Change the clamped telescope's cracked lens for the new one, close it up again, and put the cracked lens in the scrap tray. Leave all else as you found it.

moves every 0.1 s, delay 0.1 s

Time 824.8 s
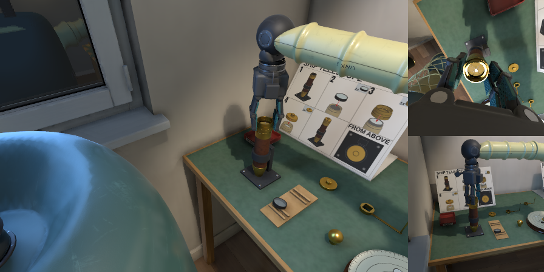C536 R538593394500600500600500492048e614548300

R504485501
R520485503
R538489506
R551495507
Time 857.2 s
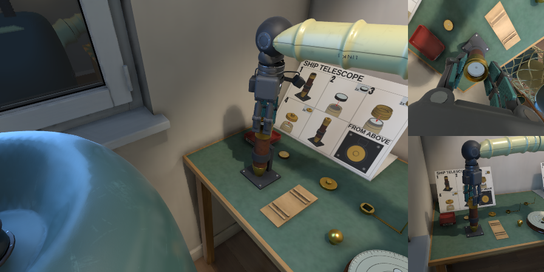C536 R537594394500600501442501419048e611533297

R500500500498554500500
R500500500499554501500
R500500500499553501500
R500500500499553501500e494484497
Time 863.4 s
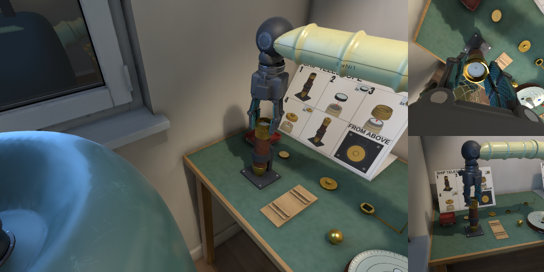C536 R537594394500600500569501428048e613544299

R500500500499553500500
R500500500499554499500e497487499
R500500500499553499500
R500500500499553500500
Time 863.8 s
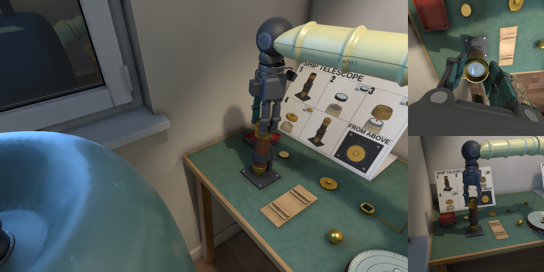C536 R537594394500600501497501400048e612538298

R500500500498554500500
R500500500498553500500
R500500500498553500500e495485499
R500500500498553500500
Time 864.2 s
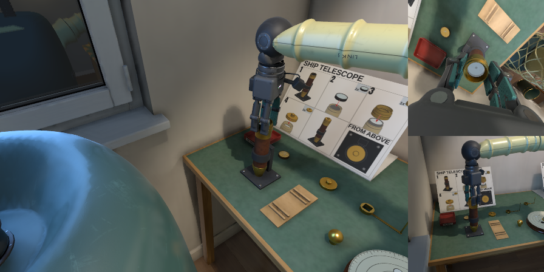C536 R537594394501600501426501432048e610531297

R500500500499553501500
R500500500499553501500
R500500500499553501500e493483497
R499500500499553501500
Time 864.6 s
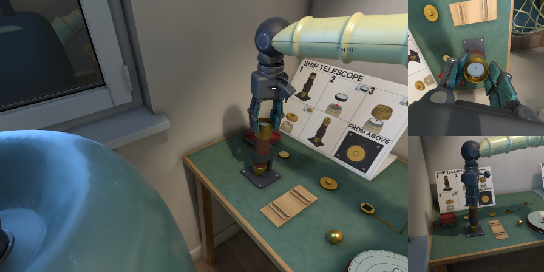C536 R537594394501600501400501495048e608524296

R499500500499554501500e493483497
R499500500499553501500
R499499500499553500500
R499499500500553500500e489480497
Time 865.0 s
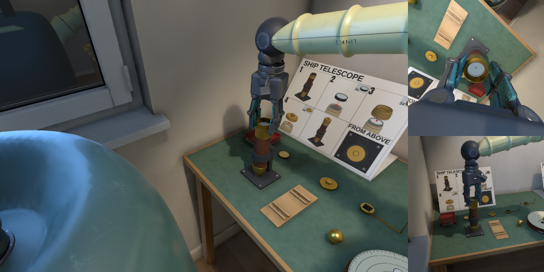C536 R538594394500600500434500575048e603514295

R499499500500553500500
R499499500499553500500
R499499500499542500500
R499499500499520500500
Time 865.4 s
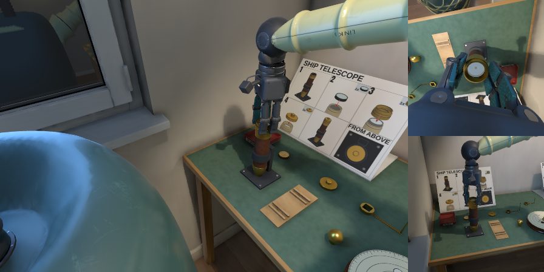C536 R538594394500600500506500600048e598505294

R499499500499505500500
hold
hold
R499499500499500500515
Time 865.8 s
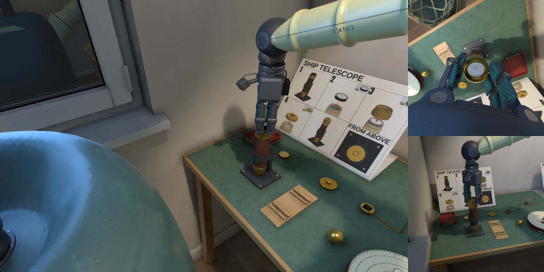C536 R538594394500600500516500599048e597504294

hold
hold
hold
R500500500500488500500
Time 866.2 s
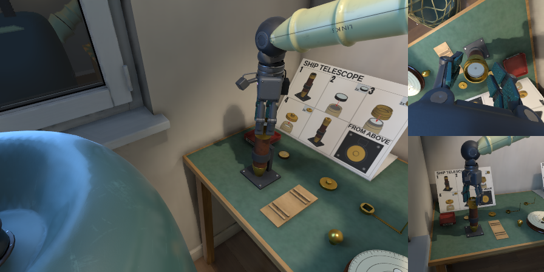C536 R537594394500600500516500599063e597504294

R500500500500467500500
R500501500500453500500e515524503
R500501501501448500500
R500500500501448501500
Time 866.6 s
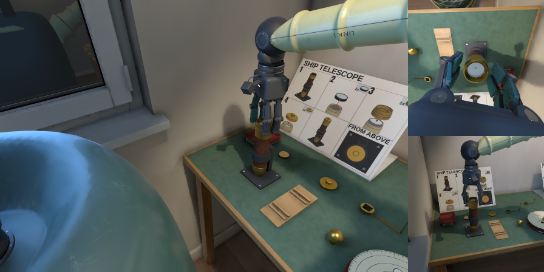C536 R537594394500600500456500590063e602512295

R499499500500448500500
R499500500500448500500
R499501500500448500500e511523503
R500500500501449500500
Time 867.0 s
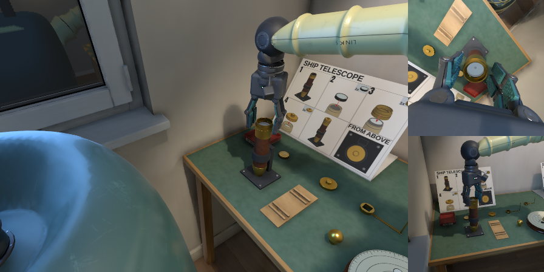C536 R537594394500600500409500542063e605519296

R500500500500448501500
R500500500500448500500
R500501500500448500500
R500500500501448500500e507521503
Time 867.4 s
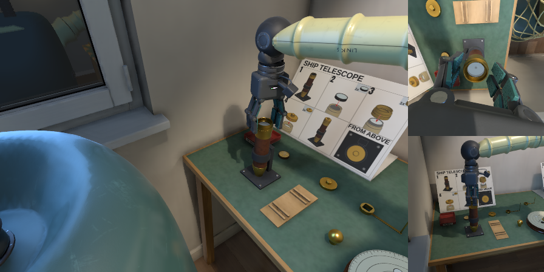C536 R537594394500600500410500457063e609529297

R500500500501448500500
R500501500500448500500
R499500500500448500500
R499500500500449500500
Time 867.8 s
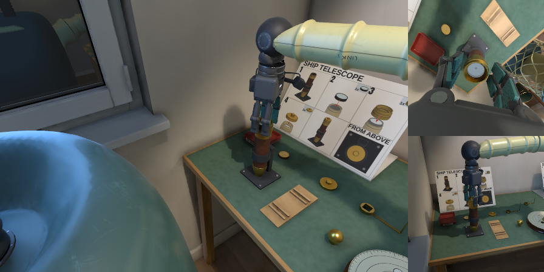C536 R537594394500600500466500406063e612536298

R500500500500448500500e504517503
R500500500500448500500
R499500500500448500500
R499500500500448500500
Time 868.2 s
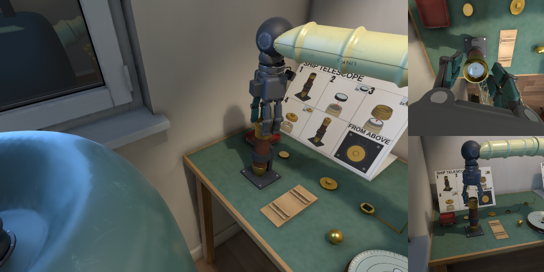C536 R537594394500600500542500409063e613542299

R499500500500448500500e503516503
R500500500500448500500
R500501500500448500500
R499500500500457500500
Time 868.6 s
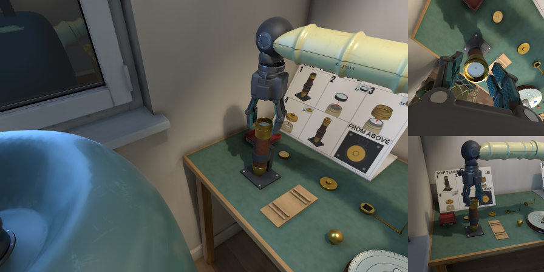C536 R538594394500600500590500456063e614547300

R499500500500472500500
R500500500500486500500
R500500500500495500500
hold
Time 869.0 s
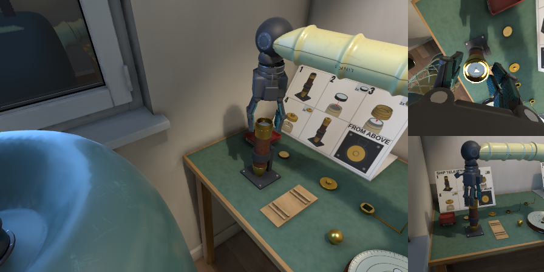C536 R537594394500600500600500491063e614549301

R500500500500500500500
R500500500500500500460
R500500500500500500460
R499500500500500500460
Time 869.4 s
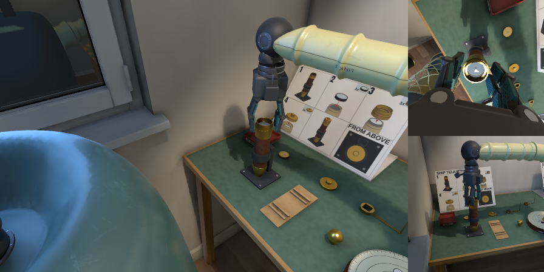C536 R537594394500600500600500492048e614549301

R500500500500500500490
R500500500500512500490e500501500
R500500500500532500490
R500500500500546500500
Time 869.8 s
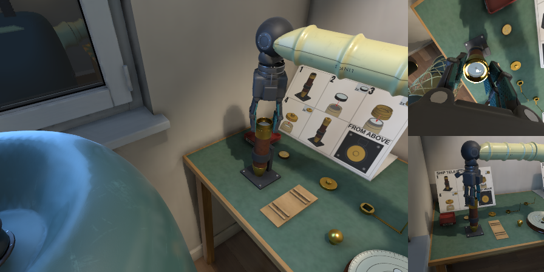C536 R537594394500600500595500470048e614549300

R500500500500551500500e498488498
R500500500499552500500
R500500500499552500500
R500500500499552500500e497486498
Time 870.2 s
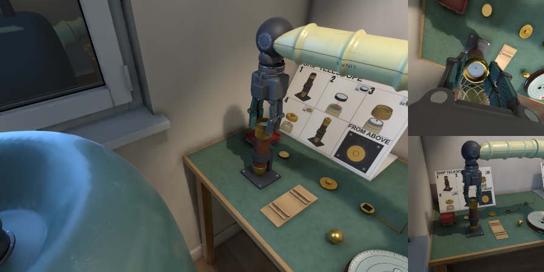C536 R537594394500600500548501412048e613543299

R500500500499552500500
R500500500499551500500e497488499
R500500500499552500500
R500500500499552500500
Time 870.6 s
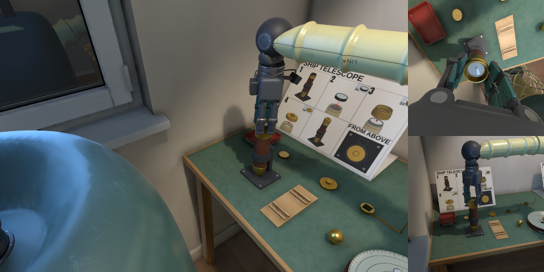C536 R537594394500600501473501404048e612537298

R500500500498552500500e495485499
R500500500498551500500
R500500500498552501500
R500500500499552501500e495485498
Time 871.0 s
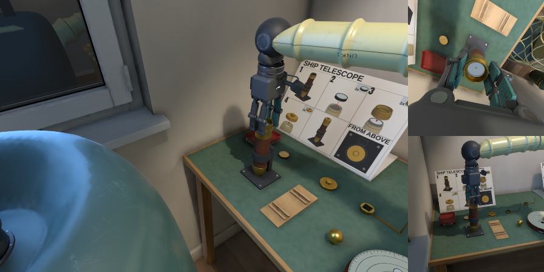C536 R537594394501600501413501450048e610530297

R500500500499553501500
R500500500499554501500
R499500500499554501500e493483497
R499500500499554501500
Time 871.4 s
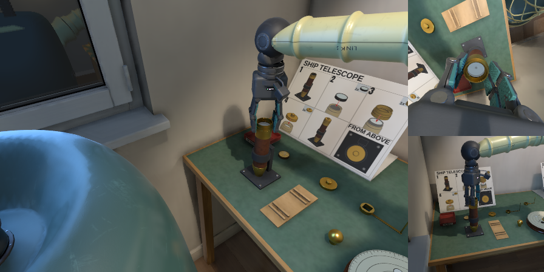C536 R538594394501600501404501527048e607522296

R499500500499554501500
R499500500499554501500e491481497
R499500500500554500500
R499500500499553500500
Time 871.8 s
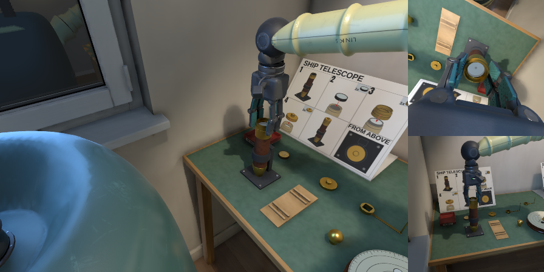C536 R538594394500600500445500583048e604515295

R499500500499543500500e491484498
R499500500500531500500
R499499500499524500500
R499499500499522500500
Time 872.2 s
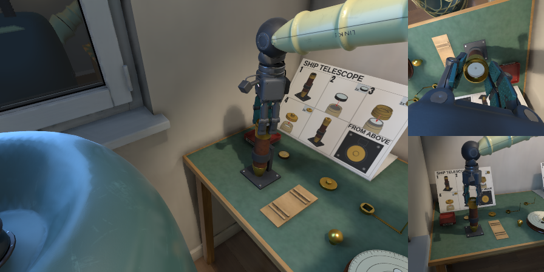C536 R537594394500600501497499600048e600508294

R499499500500516499500
R499499500500508500500
hold
hold
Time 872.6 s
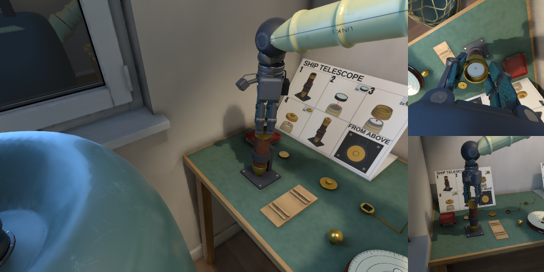C536 R537594394500600500515500599048e598505294

R499499500500511500500
R499499500500521500500
R499499500500525500500e493490500
R499499500499524500500
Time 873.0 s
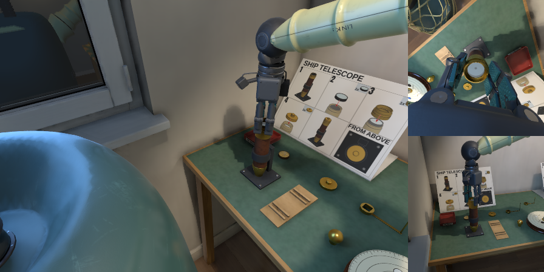C536 R537594394500600500532500595048e596503294

R500499500499518500500
R499499500
hold
hold
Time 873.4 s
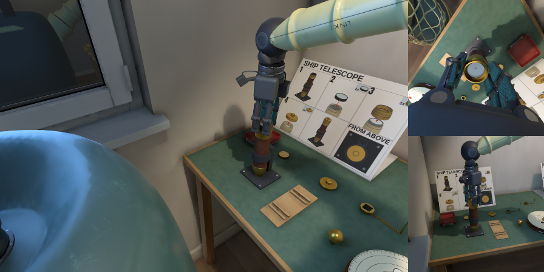C536 R538594394500600500549500587048e594500294

R499500500500500500519
hold
hold
hold
R500494500
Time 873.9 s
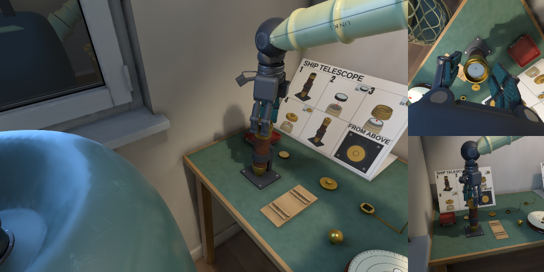C536 R537594394500600500549500587067e594500294

R500483500
R509476498
R524478495500498500500
R539486492500495500500
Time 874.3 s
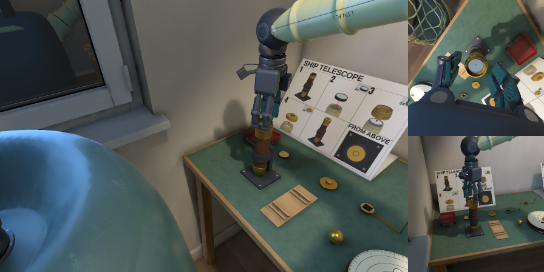C536 R540587393500600500549500587067e595498289

R548496490500494500500e523513474
R548508490500494500500e525519476
R545519491500494500500
R540529492500494500500
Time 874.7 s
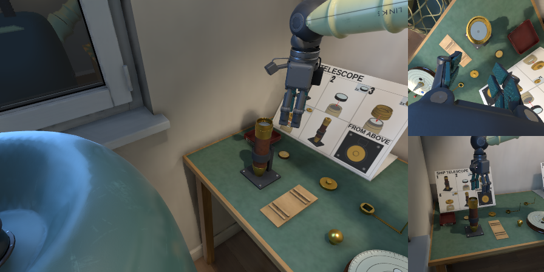C536 R560587389500600500541500591067e605505278

R535537493500494500500
R530542494500494499500
R528544494500494499500
R528544494500494500500
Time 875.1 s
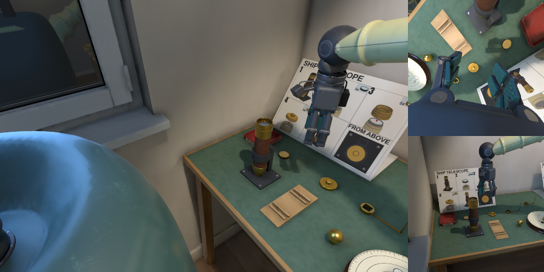C536 R575603385500600500533500594067e612515275

R529543493500495500500e516527494
R526543494501495499500
R523544494501495499500
R516540496500496500500
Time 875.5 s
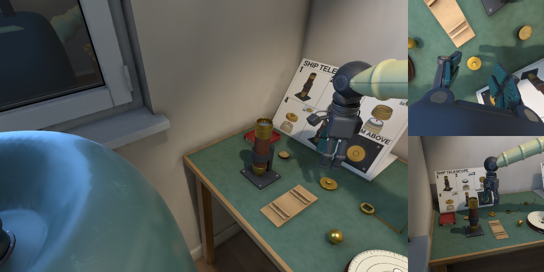C536 R585620383500600500526500597067e617524273

R509532498500498500500
R503521499
R500508500
R499501500
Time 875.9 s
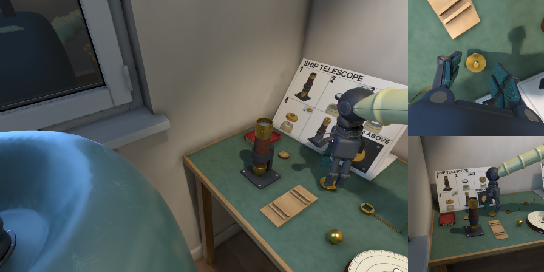C536 R590634382500600500522500598067e620531274

hold
hold
R500506500
R500513500
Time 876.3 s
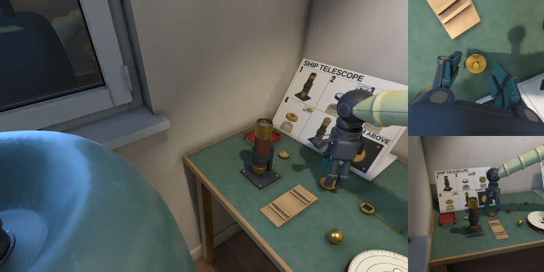C536 R590635382500600500522500597067e620531274

R500516500
R500514500
R499509500
R499504500
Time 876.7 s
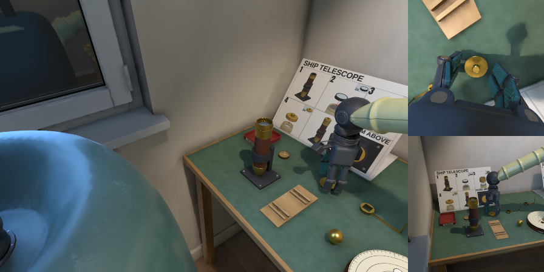C536 R590641382500600500522500597067e620534276

hold
R500500500500500500460
R500500500500500500460
R499500500500500500460
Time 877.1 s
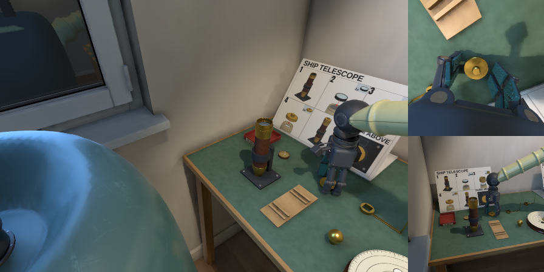C536 R590642382500600500522500597064e620534276

R499500500500500500460
R500499500500500500490
R500495501500500500490
R500490501500500500490
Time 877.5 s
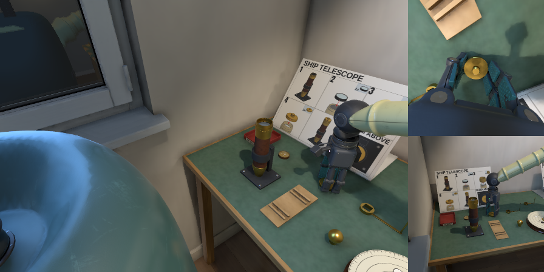C536 R590642382500600500522500597047e620534276

R499486500e500496496
R499484500e500496495
R500489500
hold
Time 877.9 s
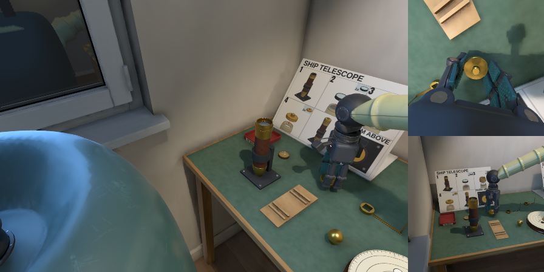C536 R590636382500600500522500597047e620532274

hold
hold
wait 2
R494489501
R488476503
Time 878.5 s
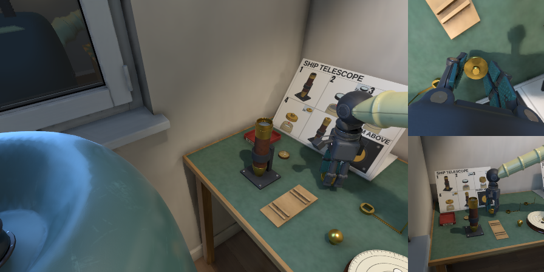C536 R590635382500600500522500597047e620532274

R480463504
R475455505
R474451506
R474450506e488477503
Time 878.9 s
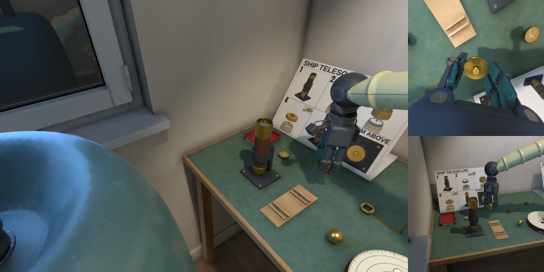C536 R583621383500600500522500597047e617524274

R474451506e488478503
R473451506e486477504
R472451506e485477505
R470454507
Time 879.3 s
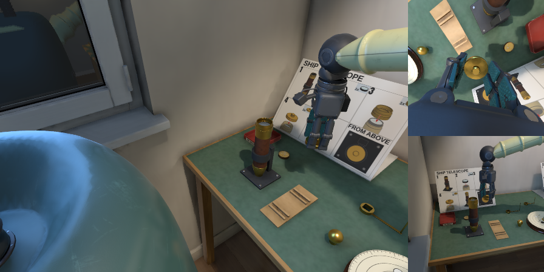C536 R570597386500600500522500597047e609511276

R463462508
R455472510
R449484511
R449495511
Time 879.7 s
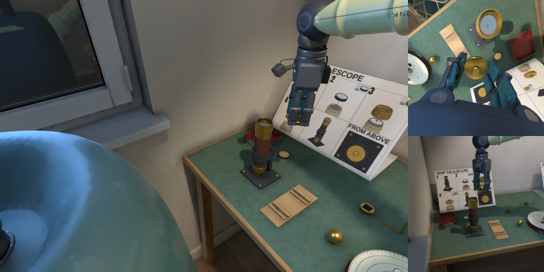C536 R553582390500600500522500597047e600501284

R460505508e485497523
R475510505
R489509502
hold
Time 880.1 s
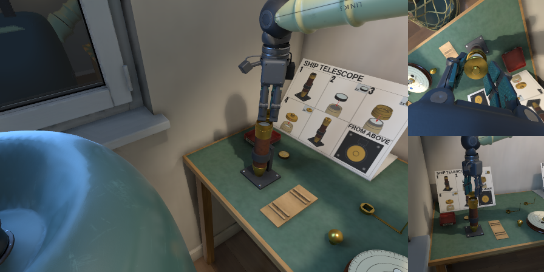C536 R538585394500600500522500597047e596501291

hold
hold
R500504500
R500509500
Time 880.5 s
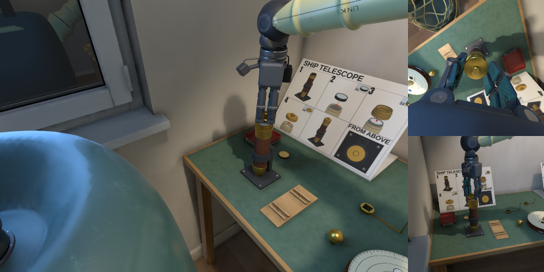C536 R537586394500600500522500597047e596501291

R500511500
R500510500
R499510500
R499509500
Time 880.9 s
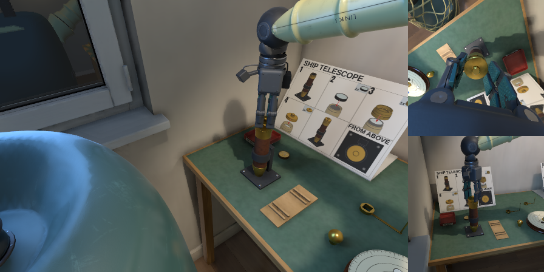C536 R538590394500600500522500598047e596502292

R500507500
R500507500
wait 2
R500507500500500500520
hold
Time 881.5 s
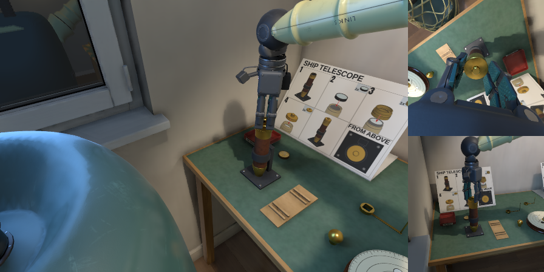C536 R537590394500600500522500598047e596502293

hold
hold
R499493500500500500488
R500483500
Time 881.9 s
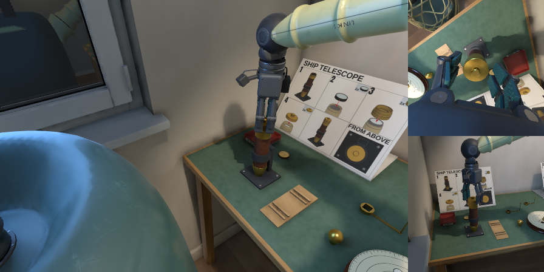C536 R537592394500600500522500598068e596503293

R506477506500498500500
R517477517500493500500
R528484527500489500500
R535494533500486500500e506519513
